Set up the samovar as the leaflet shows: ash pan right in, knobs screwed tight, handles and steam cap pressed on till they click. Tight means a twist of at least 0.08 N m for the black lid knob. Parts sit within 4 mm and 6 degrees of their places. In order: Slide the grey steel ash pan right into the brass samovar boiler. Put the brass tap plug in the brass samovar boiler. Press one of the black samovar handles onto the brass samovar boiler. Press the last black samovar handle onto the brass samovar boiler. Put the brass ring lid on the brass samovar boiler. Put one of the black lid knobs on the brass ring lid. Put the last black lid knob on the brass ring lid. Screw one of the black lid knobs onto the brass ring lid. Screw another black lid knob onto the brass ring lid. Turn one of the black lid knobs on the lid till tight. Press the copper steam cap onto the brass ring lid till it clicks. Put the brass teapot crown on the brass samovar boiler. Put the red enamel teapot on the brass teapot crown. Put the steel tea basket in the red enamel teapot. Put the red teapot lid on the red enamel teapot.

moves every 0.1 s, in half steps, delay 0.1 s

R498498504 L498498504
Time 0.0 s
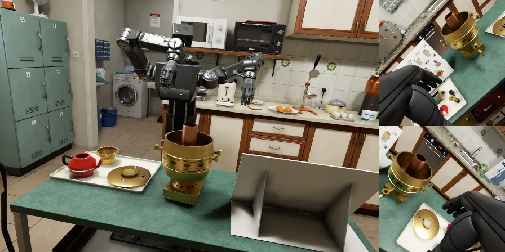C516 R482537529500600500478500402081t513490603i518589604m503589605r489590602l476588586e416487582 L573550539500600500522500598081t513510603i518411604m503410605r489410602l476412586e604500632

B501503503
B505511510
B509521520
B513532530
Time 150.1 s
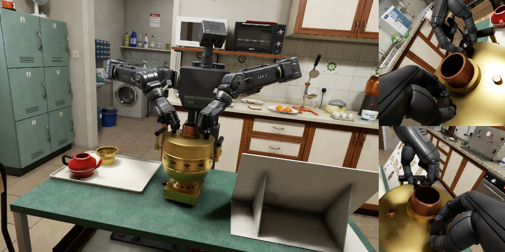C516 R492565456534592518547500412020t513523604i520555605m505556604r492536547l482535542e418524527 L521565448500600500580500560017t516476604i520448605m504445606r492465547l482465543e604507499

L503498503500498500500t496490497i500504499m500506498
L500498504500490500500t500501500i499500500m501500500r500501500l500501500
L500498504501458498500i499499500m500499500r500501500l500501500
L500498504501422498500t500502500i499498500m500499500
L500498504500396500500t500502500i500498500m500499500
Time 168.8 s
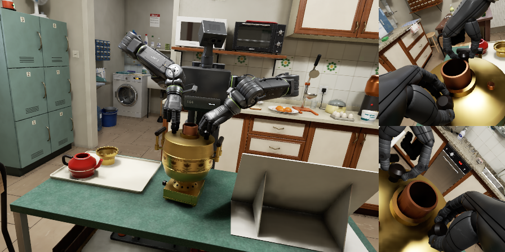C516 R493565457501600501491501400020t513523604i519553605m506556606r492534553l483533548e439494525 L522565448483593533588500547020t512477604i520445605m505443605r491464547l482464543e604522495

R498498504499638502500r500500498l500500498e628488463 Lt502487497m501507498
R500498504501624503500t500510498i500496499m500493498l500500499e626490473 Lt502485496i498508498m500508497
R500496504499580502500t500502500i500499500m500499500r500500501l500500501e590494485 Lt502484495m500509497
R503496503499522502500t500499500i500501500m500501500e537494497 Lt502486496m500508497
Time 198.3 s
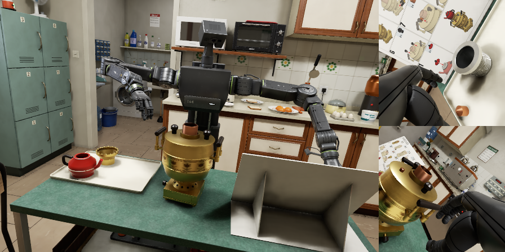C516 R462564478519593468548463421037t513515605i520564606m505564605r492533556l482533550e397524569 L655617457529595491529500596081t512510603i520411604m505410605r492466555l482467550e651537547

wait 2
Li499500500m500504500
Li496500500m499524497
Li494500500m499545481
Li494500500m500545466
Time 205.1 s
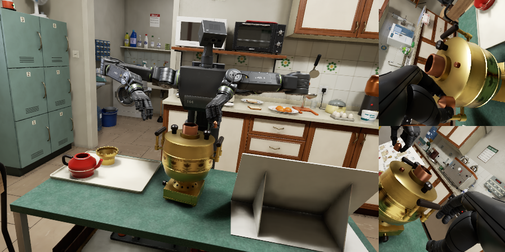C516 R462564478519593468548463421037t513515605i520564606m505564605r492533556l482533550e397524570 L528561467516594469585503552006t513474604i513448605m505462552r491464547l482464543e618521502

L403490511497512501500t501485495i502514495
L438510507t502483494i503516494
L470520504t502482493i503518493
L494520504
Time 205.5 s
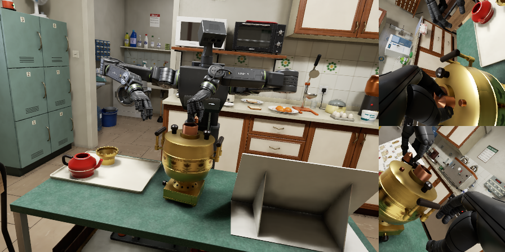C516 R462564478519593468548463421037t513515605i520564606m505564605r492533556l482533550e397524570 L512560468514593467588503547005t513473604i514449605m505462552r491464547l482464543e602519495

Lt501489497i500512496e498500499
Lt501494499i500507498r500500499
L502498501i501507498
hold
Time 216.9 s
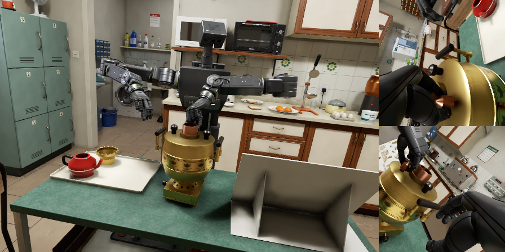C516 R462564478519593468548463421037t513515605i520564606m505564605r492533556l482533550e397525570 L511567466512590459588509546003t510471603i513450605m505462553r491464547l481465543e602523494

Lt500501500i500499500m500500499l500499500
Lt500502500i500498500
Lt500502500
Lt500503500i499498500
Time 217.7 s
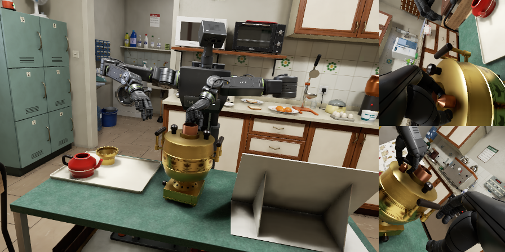C516 R462564478519593468548463421037t513515605i520564606m505564605r492533556l482533550e397525570 L512568466512590459588509546010t510476603i513445605m505462553r491464547l481464543e602524494

L502498501t502502501m500501504r500502505l501501503
L502492501i500499500m500502504r500501503l501502503
L502486501m500501504r500500502
Lm500500504r500500502l500501502
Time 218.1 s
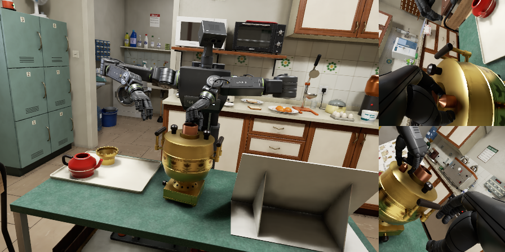C516 R462564478519593468548463421037t513515605i520564606m505564605r492533556l482533550e397525570 L512568466512590459588509546013t512479605i512443606m505463558r492466552l482467547e602524494

Lm500500502
Lm500500502r500500502l500500501
Lt500496500i500504500r500500502l500500501
Lt500494500i500506500
Li500506500
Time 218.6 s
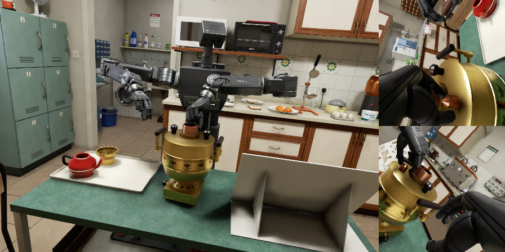C516 R462564478519593468548463421037t513515605i520564606m505564605r492533556l482533550e397525570 L512566466512590459588509546013t512479605i513442606m505464562r492467554l482468549e602523494

Lt500495500i500506500
Lt500495500i500505500
Lt501490497i502511496m500500499r500500499
Lt502483493i503518492m500500497r500500497l501500498
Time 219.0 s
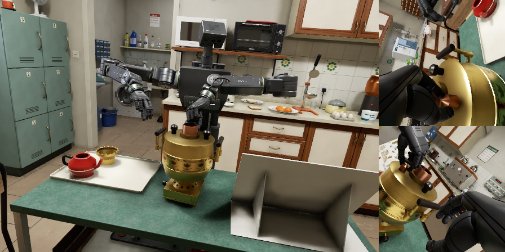C516 R462564478519593468548463421037t513515605i520564606m505564605r492533556l482533550e397525570 L512566466512590459588509546004t512473605i513449606m505464562r492467555l482468550e602523494

Lt502490496i502511495
Lt502490497i501507498m500500497
Lt502491497i502510496m500500497r500500498l501500498
Lt503485494i503515493r500500498
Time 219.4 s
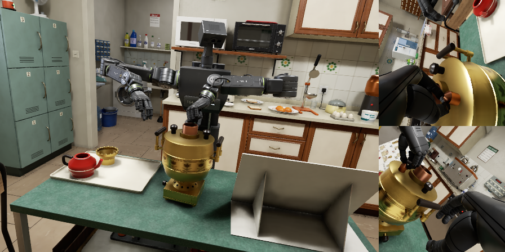C516 R462564478519593468548463421037t513515605i520564606m505564605r492533556l482533550e397525570 L512567466512590459588509546000t512464602i514457603m505464559r492467553l483468548e602523494

Lt503485493i503517491m500500497r500500498l500500498
L499498506i503516492r500500498l500500498
L501490507t504489495i503514493m500500497r500500498
L501482507t504493497i502510495r500500498l500499498
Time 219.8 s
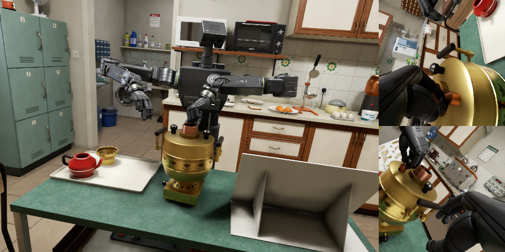C516 R462564478519593468548463421037t513515605i520564606m505564605r492533556l482533550e397525570 L512566466512590459588509546000t510460601i515459603m505464556r492467551l483468546e602523494

L501472507t504496499i501506497m500500498r500499498
L500468504t503500501i500503499m500499498e497476503
L498474504t503509504i499493503m500500506r500500505l500500504
hold
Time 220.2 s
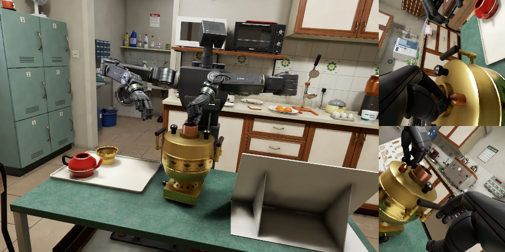C516 R462564479519593468548463421037t513515605i520564606m505564605r492533556l482533550e397525570 L512563466512590458588509546000t510462602i515459603m506463554r492466548l482467544e602521494

Lt502505502
Lm500500504
Lr500500502l500500502
L503500503502500501500t500502500i500498500
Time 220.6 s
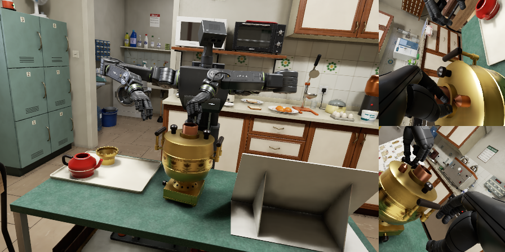C516 R462564478519593468548463421037t513515605i520564606m505564605r492533556l482533550e397525570 L511561466513590459588509546000t513469605i514453606m506464560r492467553l482467548e602519495

L503500503508498501500t500504500i499495500
L501500503515496500500t500501500i500498500
L498500504522492501500t500506500i499494500
L498502505525492503500t500502500i500499500
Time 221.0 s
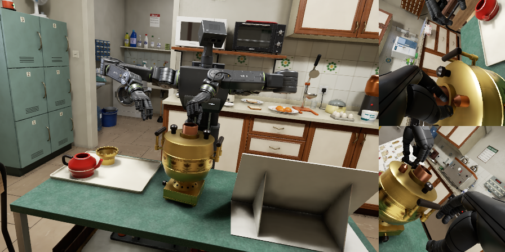C516 R462564479519593468548463421037t513515605i520564606m505564605r492533556l482533550e397525570 L511561466513592462588507547002t513472605i513450606m506464562r492467555l482467550e602519495

L497504507524492504500t500507500i499494500
L499508508521494503500t500508500i500492500
L499514506513496501500
L501520503
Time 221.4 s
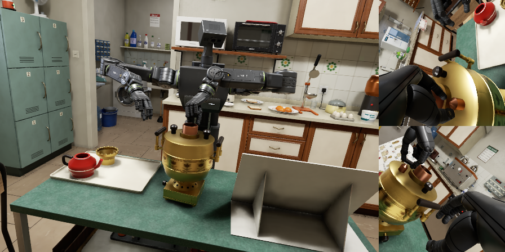C516 R462564478519593468548463421037t513515605i520564606m505564605r492533556l482533550e397525570 L510562468513596477586501552011t512478605i513444606m506464562r492467555l482467550e600520494

L502524501
L504522502
L503516503
hold
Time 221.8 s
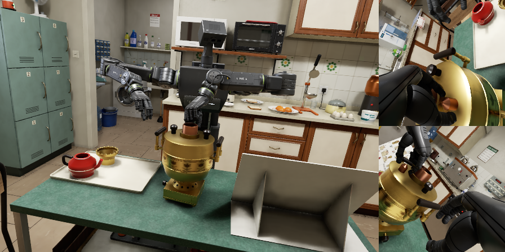C516 R462564478519593468548463421037t513515605i520564606m505564605r492533556l482533550e397525570 L510566468513597479585500552017t512482605i513440606m506464562r492467555l482467550e600522493

hold
Lt500495500i499504500
Lt500493500i500510500
Lt500493500
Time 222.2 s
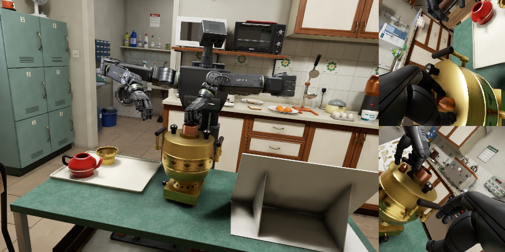C516 R462564478519593468548463421037t513515605i520564606m505564605r492533556l482533550e397525570 L510567468513597479585500552017t512482605i513440606m506464562r492467555l482467550e600522493

Lt500494500i501508500
Lt500495499i500503499
L504498502t500494498i501509497
Lt502484494i503519493m500500498r500499498l500500499
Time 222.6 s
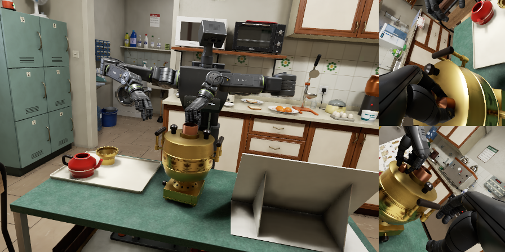C516 R462564478519593468548463421037t513515605i520564606m505564605r492533556l482533550e397525570 L510567468513597479585500552007t512475605i513447606m506464562r492467555l482467550e600522493

Lt503476490i505527488m500500497r500500497l500500498
Lt503474489i506528487
Lm500500497r500500498l501500498
Lm500500497r500500498l501499498
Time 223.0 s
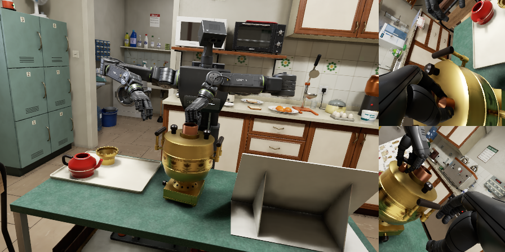C516 R462564478519593468548463421037t513515605i520564606m505564605r492533556l482533550e397525570 L510567468513597479585500552004t513473604i513449606m506464560r492466553l482467548e600522493

Lr500500498
Lm500500497r500500498l500500498
hold
Lm500500497r500500498l500500498
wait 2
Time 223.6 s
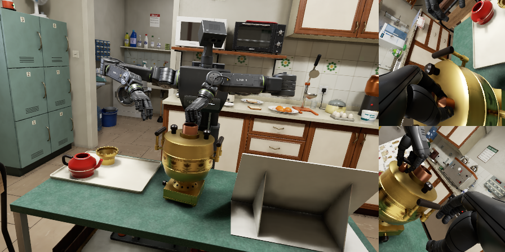C516 R462564478519593468548463421037t513515605i520564606m505564605r492533556l482533550e397525570 L511567468513597479585500552004t513473604i513449606m506463554r492466549l482466544e600522493

L501488503m500499499r500499499l500499499
L501478503
L502470501
L502470501
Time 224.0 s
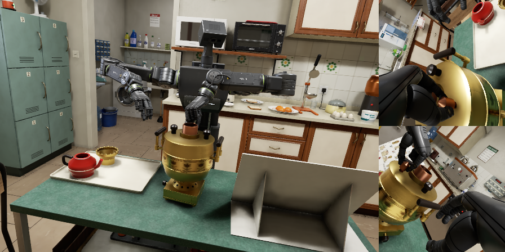C516 R462564478519593468548463421037t513515605i520564606m505564605r492533556l482533550e397525570 L510565468513597479585500552005t513473604i513449606m506462553r492466548l482465543e600522494

L504478500r499499499
hold
L504496502
hold
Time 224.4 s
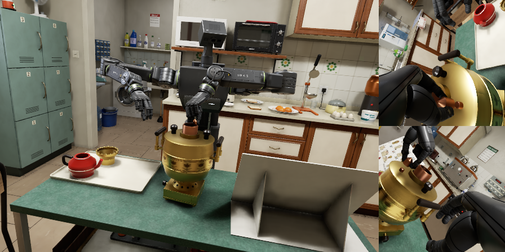C516 R462564478519593468548463421037t513515605i520564606m505564605r492533556l482533550e397525570 L511562468513597479585500552005t513473604i513449606m506462553r491465547l482465543e600520494

hold
L501500503496500505500
L503502503494500508500
L505502502491500511500
L507502503491500511500
hold
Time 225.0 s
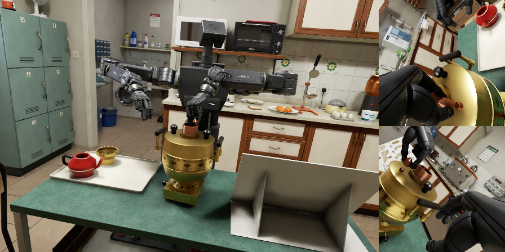C516 R462564478519593468548463421037t513515605i520564606m505564605r492533556l482533550e397525570 L511562468510597477585504553005t513473604i513449606m506462553r491465547l482465543e602521494

L504502502
L501508503499500502500
L500518504e500504500
L500524504
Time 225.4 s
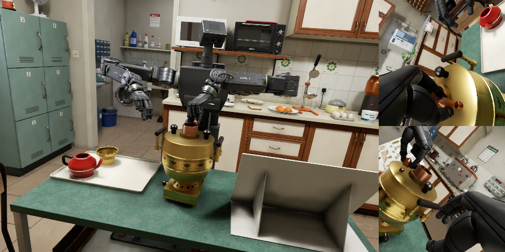C516 R462564478519593468548463421037t513515605i520564606m505564605r492533556l482533550e397525570 L511563468506596474585509552005t513473604i513449606m506462553r491465547l482465543e604523495

L501524503
L501520503t502476490i505526487r500499499l500500499
L501520503
L501518503
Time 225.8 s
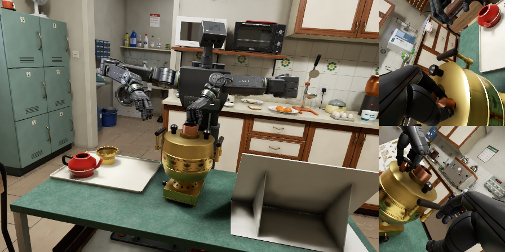C516 R462564478519593468548463421037t513515605i520564606m505564605r492533556l482533550e397525570 L511567468506596474585509552005t513473604i513449606m506462553r491465547l482465543e604524494

L502516501
L504516502t505475490i505527487
hold
hold
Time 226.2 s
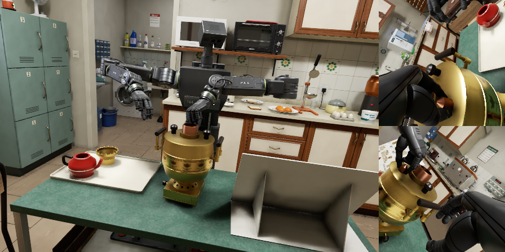C516 R462564479519593468548463421037t513515605i520564606m505564605r492533556l482533550e397525570 L511568468506596473585510552004t510472604i513449606m506462553r491464546l482465542e603525494

hold
L503506497t505477490i505527487
L503500497
L503494499
L504488500
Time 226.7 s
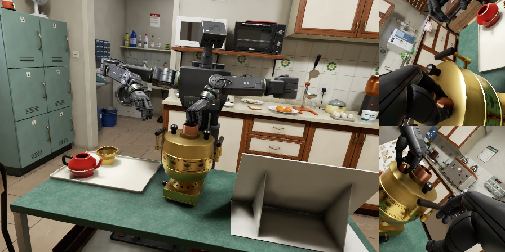C516 R462564479519593468548463421037t513515605i520564606m505564605r492533556l482533550e397525570 L511568468506596474585509552004t510473604i513449606m506462553r491464546l482465542e603525494

L504488502
hold
hold
hold
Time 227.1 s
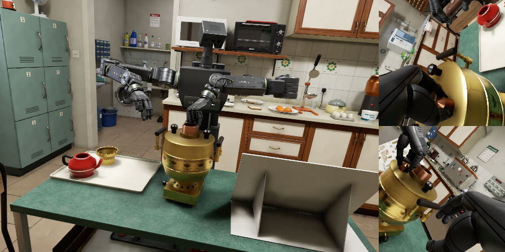C516 R462564478519593468548463421037t513515605i520564606m505564605r492533556l482533550e397525570 L511567468506596474585509552005t511473604i514449606m506462553r491464546l482465542e604524494

hold
L503502503
L503506503
hold
L501502503
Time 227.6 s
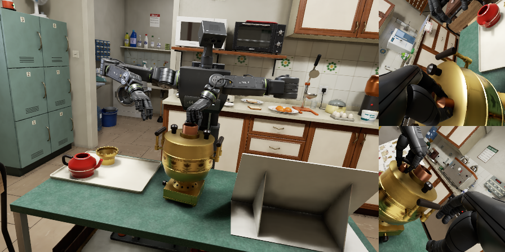C516 R462564478519593468548463421037t513515605i520564606m505564605r492533556l482533550e397525570 L511568468506596474585509552005t511473604i514449606m506462553r491464546l482465542e604525494

hold
hold
L502500501
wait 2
R496496500498502499500 Lt502487496i502514495
R485498500496504498500t500503500i500496500m500497500 Lt500499500i500501500
R465514500496512500500i500498500m500499500 Lt500501500i500499500
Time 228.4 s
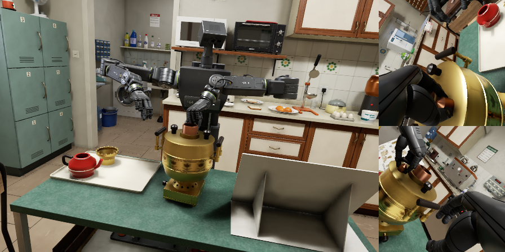C516 R461564478519593468547462421036t513515605i520564606m505564605r492533556l482533550e397525570 L511568468506596474585509552005t511474604i514449606m506462553r491464546l482465542e604525494

R450534499498522504500t500509499i499495499m500496499r500500499l500500499 Lt500501500i500499500
R440550502503530508500t500503500i500498500m500497500r500501500l500500499 Lt500502500i500499500
R437556503503536512500t500505499i500496499m500496499r500500499 L502500501t500503500i500498500
R438558507500540511500t500499500i500499500m500499500r500500501l500500501 L502496501t501508500i499491499m500501503r500501503l500501502
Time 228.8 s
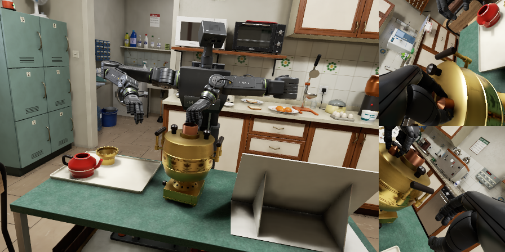C516 R452570478513593465537463415026t513521604i520559605m505560605r492534555l482533550e396529574 L511568468506596474585509552008t511476604i514447606m506462553r491464546l482465542e604525494

R439560508491540505500l500500501 L501490503t502509500i499493499m500501506l500501504
R445558515479536497500i500501501 L501476507t502509500m500501506r500502506
R450556519469530491500 L501460513t501501500m499500505r500501503l501501505
R456552524463522490500 L502436521499500502500t500498500m499500504
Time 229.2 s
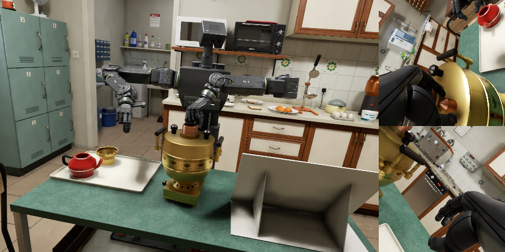C516 R441581479503591458518458411026t513520604i520559605m505559605r492534556l482533550e396534579 L511566468506596474585509552020t513485604i513440605m506464559r492466551l482466546e604524494

R459550528458518490500 L509418524500498504500r500500502l501501503e512458512
R458552534458518492500 L536418518502494516500e548470526
R457554542459518493500 L564430509503492528500l500500501e584494542
R454558558466514493500 L587448497503490537500r500500502e611522556
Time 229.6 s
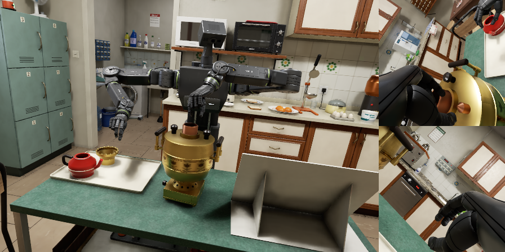C516 R432590483501578437504437422026t513520604i520559606m505559605r492534556l482533550e396538586 L513553471501597474583514554018t513482604i513439605m505464562r492466553l482468550e606518497

R451560575476512496500 L596462491504488541500e614534569
R450556596e503496547 L591468488503490538500
R452550612e507484558 L578472491502490534500
R454542626e509470563 L558478493502494525500
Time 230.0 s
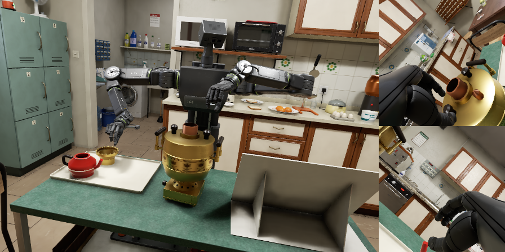C516 R424600497498568427497427432026t513520604i520559606m505559605r492534556l482533550e396539592 L528546469480595475574531559018t513482604i513439605m505464562r492466555l482467550e626522508

R458538632499500502500 L539488496502496516500
R466524634e514460557 L521494496e516508518
R474514626e513458543 Le506506507
R481518606e507468518
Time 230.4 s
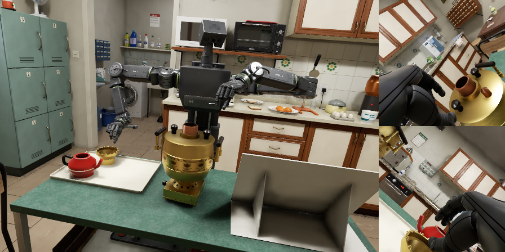C516 R417606517497568427497427432026t513520604i520559606m505559605r492534556l482533550e399533603 L534543469472593475570538561018t513482604i513439605m505464562r492466555l482467550e634525515

R484528574
R490532533
R495528502
R500518491
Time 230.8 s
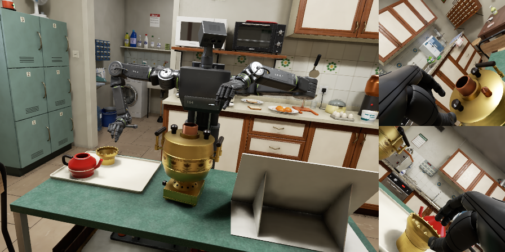C516 R414611532498568427497426432026t513520604i520559606m505559605r492534556l482533550e399530605 L535543468472593475569538561018t513482604i513439605m505464562r492466555l482467550e634526515

hold
R500500500
L503498503
hold
